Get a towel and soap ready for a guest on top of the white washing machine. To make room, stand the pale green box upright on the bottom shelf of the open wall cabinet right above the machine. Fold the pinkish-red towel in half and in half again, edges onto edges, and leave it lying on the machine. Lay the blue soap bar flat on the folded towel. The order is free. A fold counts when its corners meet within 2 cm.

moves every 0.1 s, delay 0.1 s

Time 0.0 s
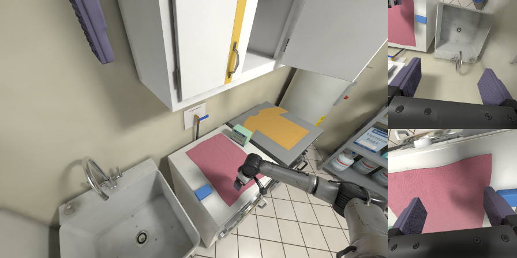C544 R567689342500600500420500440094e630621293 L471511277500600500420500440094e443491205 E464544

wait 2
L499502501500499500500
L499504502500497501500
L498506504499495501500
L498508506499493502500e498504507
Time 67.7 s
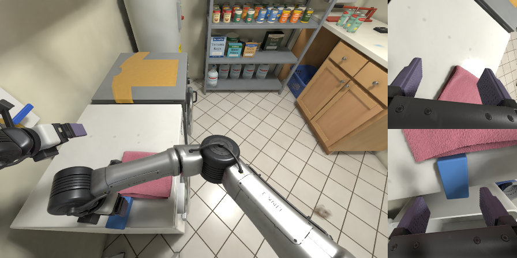C553 R437625269495600496600505496083e517590294 L404592313497575566591476533091e360562215 E488553

hold
hold
L500500499
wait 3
R500510500500501500500 Le500506500
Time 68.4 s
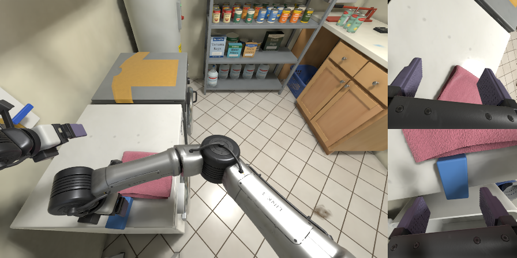C553 R437625269495600496600505496083e517590294 L404592313497575566591476532091e360562215 E488553

R500520500500502500500
R501525499499502500500
R501524500500502500500
R500524500500502500500
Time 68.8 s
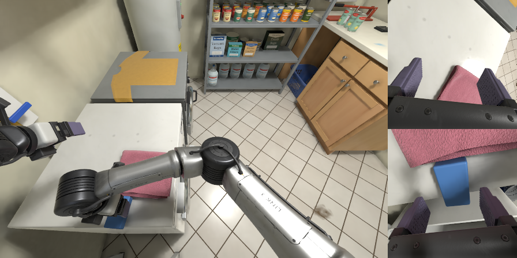C553 R437629269495600496600505494083e518593294 L404590313497575566591476532091e360562215 E488553

R500521500 L500501500
R500519500
R500515500
R500509500
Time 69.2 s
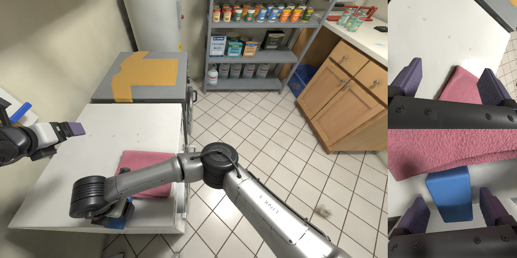C553 R437640269495600495600505492083e518598293 L404590313497575566591476533091e360562215 E488553

hold
hold
R500500500500500500494
hold
hold
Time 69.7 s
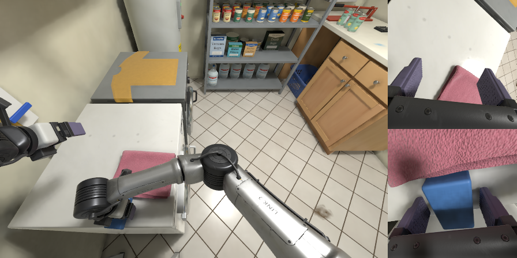C553 R437642269495600495600505492083e519599293 L404590313497575566591476533091e360562215 E488553

hold
R500499500500500500494
hold
R500500500500500500494
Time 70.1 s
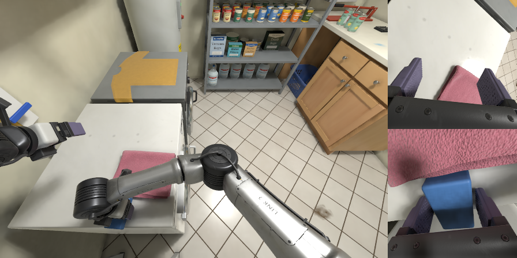C553 R437642269495600495600505492071e519599293 L404590313497575566591476533091e360562215 E488553

hold
R500500500500500500494
hold
R500500500500500500494
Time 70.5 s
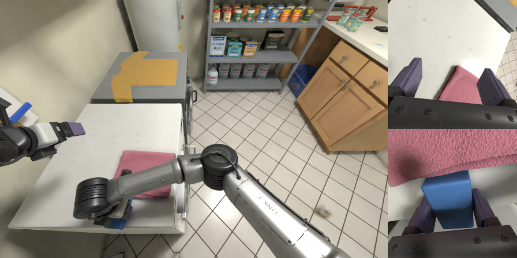C553 R437642269495600495600505492059e519599293 L404590313497575566591476533091e360562215 E488553

hold
R500500500500500500494
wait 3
R500487500
R501474500
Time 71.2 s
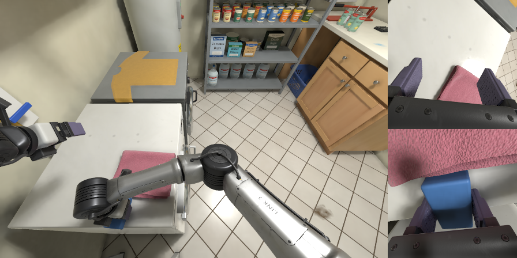C553 R437642269495600495600505492056e519599293 L404590313497575566591476533091e360562215 E488553

R502468502
R506468506 L501502500
R515475516 L507512500498502501500
R524484526 L513524500495505502491
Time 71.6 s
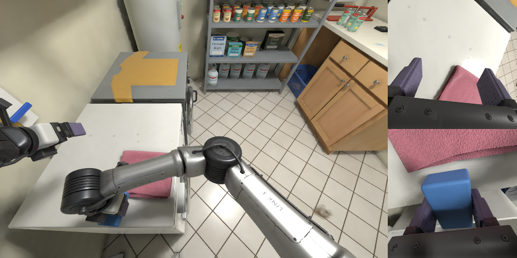C553 R439628271494600496600505492056e519593295 L405591313497575566591476532091e360562215 E488553

R531491534 L519533500493507503500
R534493538 L522537499492509503485e507504520
R535495539 L522540499491509503500
R535495540 L521540499491509503479
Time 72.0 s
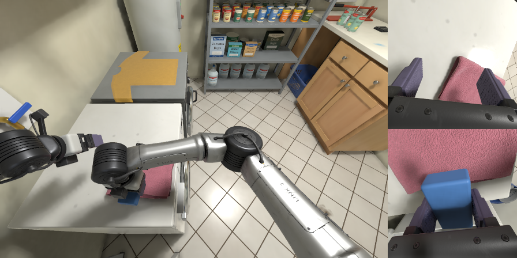C553 R453624286494600495600505492056e533590302 L413606313500582557596483524085e361564222 E488553

R535495539 L522540499491509503500
R533495536 L521539499491509503494
R526496529 L517532499492507503500e510506521
R518497520 L513523499495505502500e509503517
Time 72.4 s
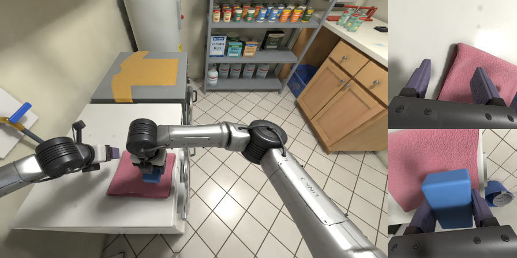C553 R467623302495600495600505492056e549588307 L422623312503589545599490513066e365569231 E488553

R509498510 L506512499497503501500
R502499503
hold
hold
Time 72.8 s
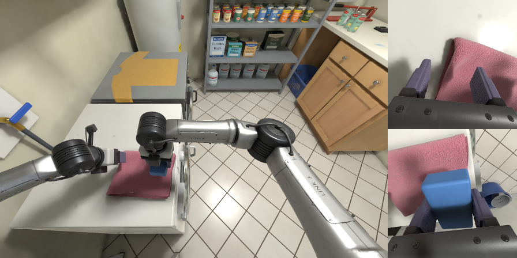C553 R471622306495600495600505492056e554588308 L425628312504591541599492509066e367570236 E488553

hold
hold
L500508500500500500481
L500516500500500500469
L500519500
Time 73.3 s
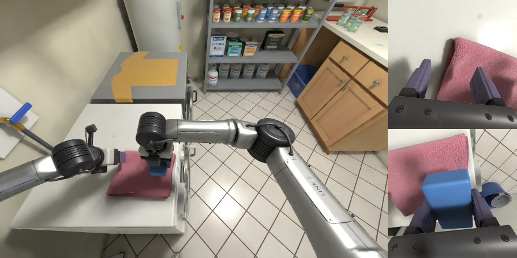C553 R471622306495600495600505492056e554588308 L425628312504591542599492509066e367570236 E488553

L500517500500500500468
L500514500
L500512500
L500510500
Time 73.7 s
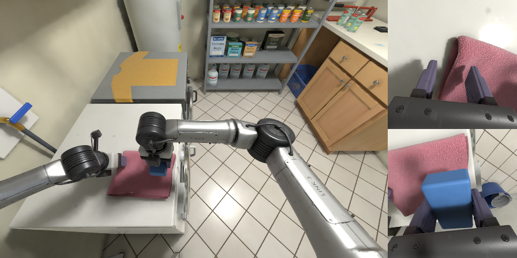C553 R471622306495600495600505492056e554588308 L425637312504591541599492509044e368574236 E488553

L500509500
L500506500
hold
hold
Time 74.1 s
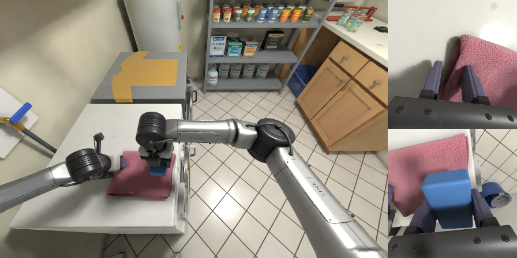C553 R471622306495600495600505492056e554588308 L425641312504591541599492509034e368576237 E488553

L502501501500500500493
L503502501500500500487
L503502501
L503501500500500500484
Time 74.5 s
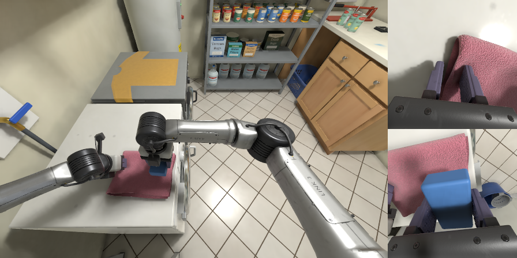C553 R471622306495600495600505492056e554588308 L426641312504591541599491509025e368576237 E488553

L503501500
L503502500500500501493
L503502500
L504502499
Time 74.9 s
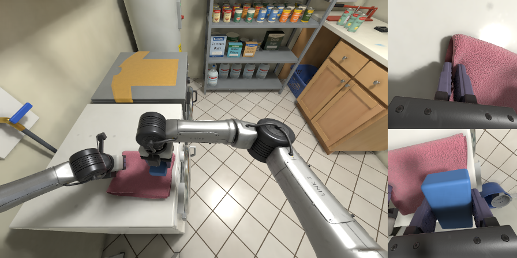C553 R471622306495600495600505492056e554588308 L427641313503591542599492509008e369576238 E488553

hold
hold
L501502500
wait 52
L501495501
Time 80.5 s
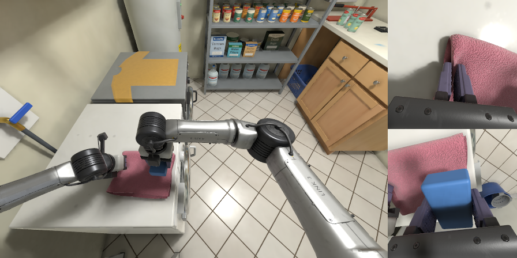C553 R471622306495600495600505492056e554588308 L428641313503591542599492509008e369576239 E488553

L502487503e500490502
L502484505
L502485506
L501492506
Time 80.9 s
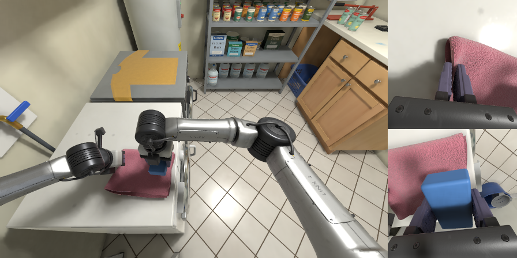C553 R471621306495600495600505492056e554587308 L428634314503591541599492509008e370572240 E488553

L500502504
L500509501
L499512498
L499511498
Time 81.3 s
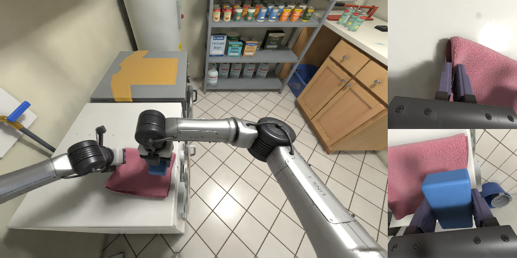C553 R471621306495600495600505492056e554587308 L428635315503591541599492510008e370572241 E488553

L500508499
hold
hold
hold
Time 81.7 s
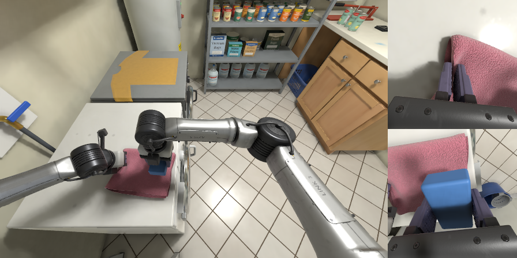C553 R471621306495600495600505492056e554587308 L428638315503591541599492509008e370574241 E488553

L499501499500500500509
L498501500500500500521
L496500500
L494498499500500500533
L494496499
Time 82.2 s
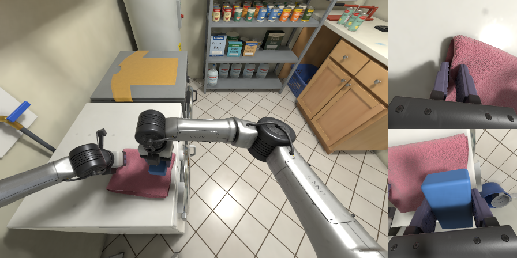C553 R471621306495600495600505492056e554587308 L427638315503591541599492509021e370574240 E488553

L495495500500500500521
L496492500
L496489500500500500505
L497488500
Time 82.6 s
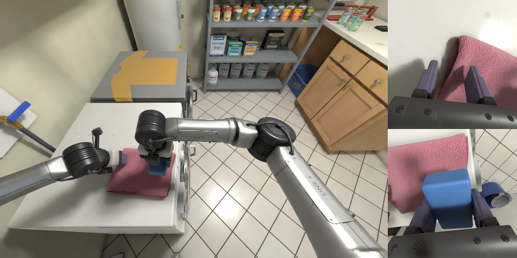C553 R471621306495600495600505492056e554587308 L425635314503591541599492509048e369573238 E488553

L498490500
L500494500
hold
hold
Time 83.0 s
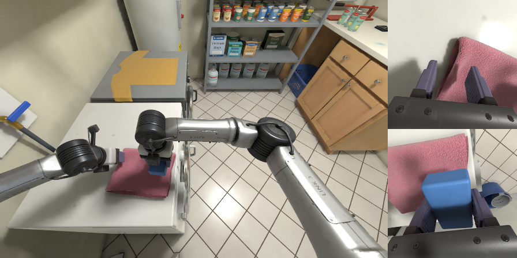C553 R471621306495600495600505492056e554587308 L424631314503591541599492509048e368571237 E488553

hold
L493494496500500500509
L485487491500500500524
L478481486
L475478485500500500538
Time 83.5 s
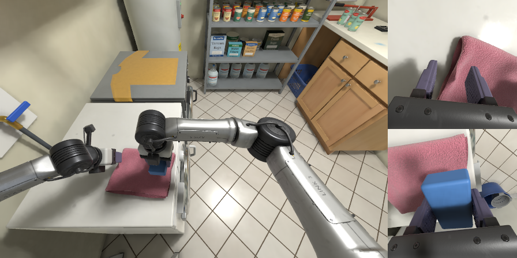C553 R471621306495600495600505492056e554587308 L421629312503591542599492509048e366570233 E488553

L475476484
L477477485500500500528e490490472
L481482487
L485487491
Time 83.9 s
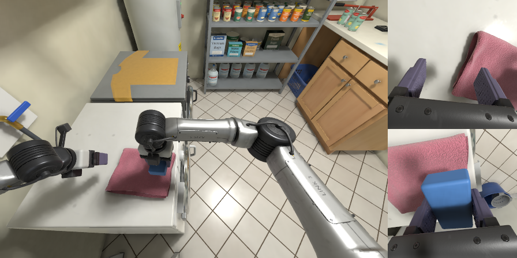C553 R471621306495600495600505492056e554587308 L411619305503591542599492509084e361567221 E488553

L492494496
L498498499
hold
hold
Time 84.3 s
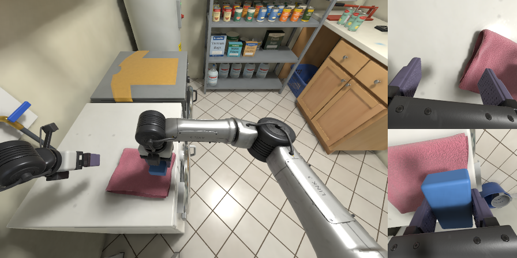C553 R471621306495600495600505492056e554587308 L407615303503591542599492509094e360566216 E488553

R488502499
R475505498
R464507497
R459509497
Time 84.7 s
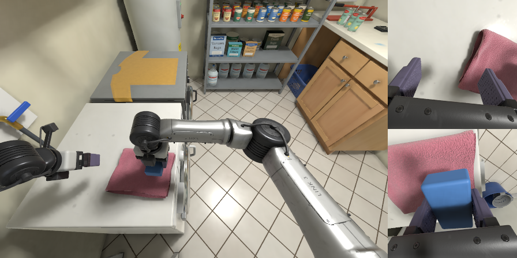C553 R466622305495600495600505492056e549587307 L407615303503591542599492509094e360566216 E488553

R466511498
R477513499
R487513499
R492512499
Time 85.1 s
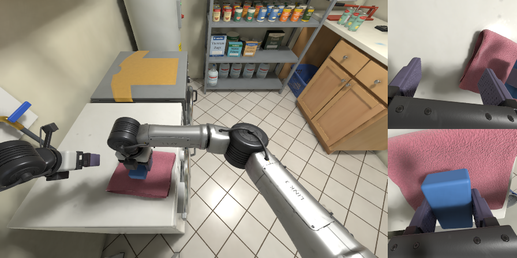C553 R452627304495600495600505492056e535588303 L407615303503591542599492509094e360566216 E488553

R495512500
R497513500
R499514500
R500514500
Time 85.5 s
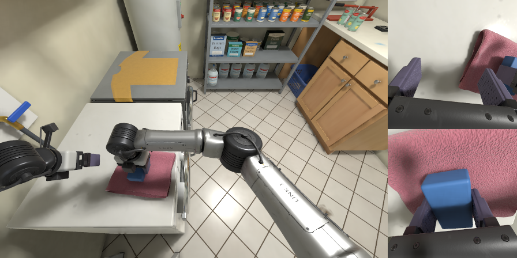C553 R449633304495600495600505492056e533591302 L407615303503591542599492509094e360566216 E488553

R500508500
hold
hold
R500501500
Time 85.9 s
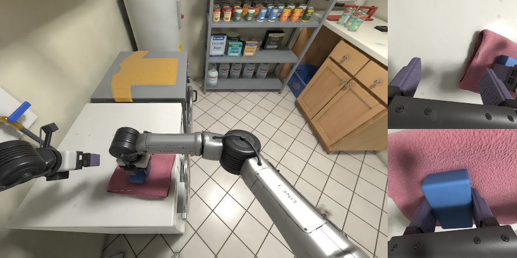C553 R449637304495600495600505492056e533593301 L407615303503591542599492509094e360566216 E488553

R500501500500500500522
hold
R500501500
hold
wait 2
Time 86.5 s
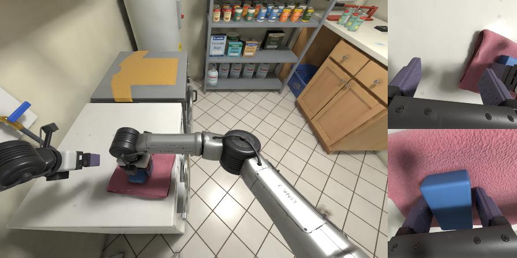C553 R449637304495600495600505492076e533593301 L407615303503591542599492509094e360566216 E488553

R500498500
R500488500
R500477500
R502471501
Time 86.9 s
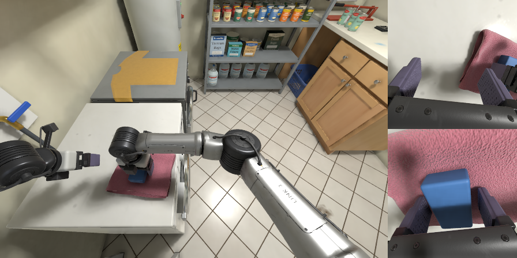C553 R449635304495600495600505492078e533592302 L407615303503591542599492509094e360566216 E488553

R505469500500500500507
R510465500
R516462500500500500513
R521459501
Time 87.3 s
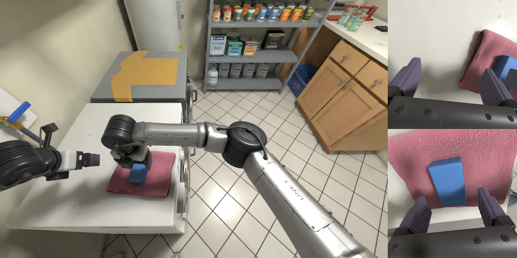C553 R451621304494600496600505492078e535585304 L407615303503591542599492509094e360566216 E488553

R522460500500500500516
R518468500e515478506
R512478500e511478504 Le500500500
R506488500e507485502
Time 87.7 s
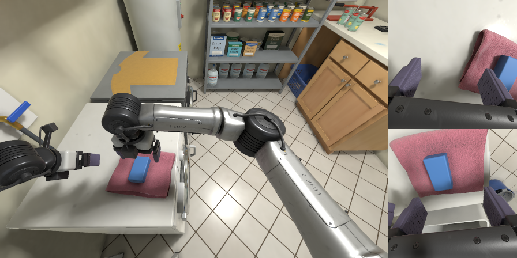C553 R460604304494600496600506492094e543574307 L407614303503591542599492509094e360566216 E488553

Re501493500
R500502500
hold
hold
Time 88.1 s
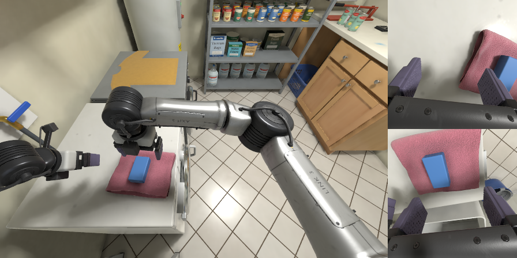C553 R461602304494600496600505492094e544572307 L407615303503591542599492509094e360566216 E488553

hold
hold
hold
hold
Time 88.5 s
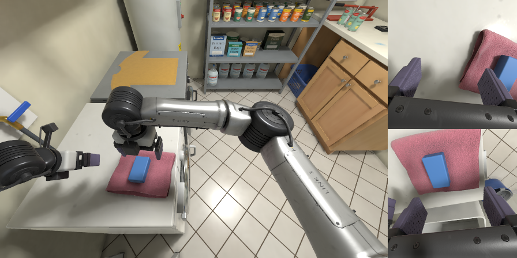C553 R461602304494600496600505492094e544572307 L407615303503591542599492509094e360566216 E488553

hold
hold
hold
hold
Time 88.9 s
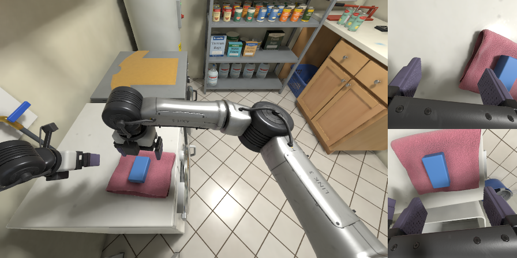C553 R461602304494600496600505492094e544572307 L407615303503591542599492509094e360566216 E488553

hold
hold
hold
hold
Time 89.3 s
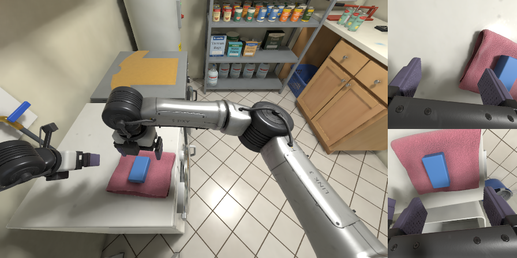C553 R461602304494600496600505492094e544572307 L407615303503591542599492509094e360566216 E488553

done
